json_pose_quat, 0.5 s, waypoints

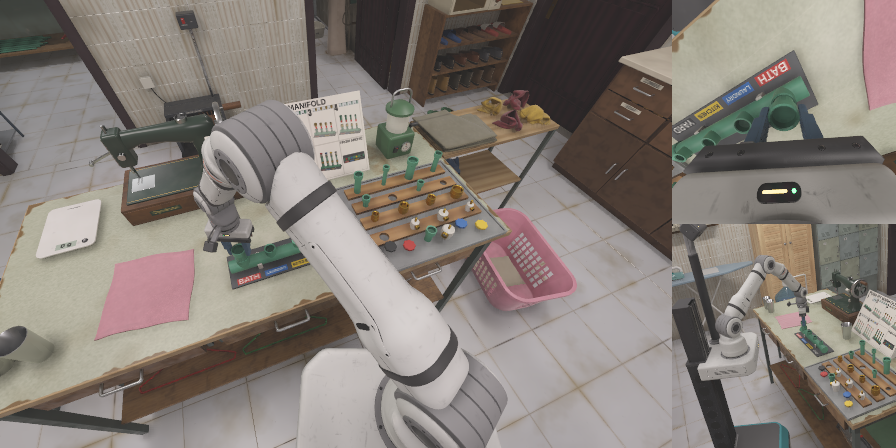R 456 435 100, -1 0 -100, 4 100 0, 40. Camera -2 151 805, 62 1 -78, 1 -100 0
{"arm": {"position": [0.456, 0.435, 0.100], "rotation": [0.003, -0.021, -1.000, -0.001], "gripper": 0.040}}

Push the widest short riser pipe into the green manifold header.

{"arm": {"position": [0.457, 0.435, 0.098], "gripper": 0.030}}
